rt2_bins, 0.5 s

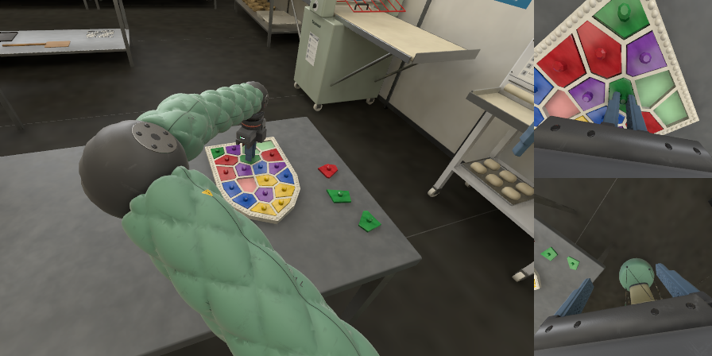R 638 68 306, 0 0 -100, 0 -100 0, 110. L 734 731 29, 0 0 -100, 99 -15 0, 13. Base. Camera 58 520 615, 70 15 -69, 28 -96 8

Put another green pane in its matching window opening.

0 128 128 128 128 128 128 0 129 128 128 128 128 128 190 128 128 128
